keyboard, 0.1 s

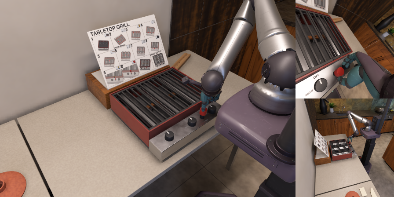R 262 680 780, 0 100 -1, 37 1 93, 40, tips 15 19 124, 24 75 125, 7 74 125, -10 40 66, -21 39 60. Base. Camera 833, 0 64 77, 100 -1 0

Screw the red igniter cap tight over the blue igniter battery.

> a1 f4 w1
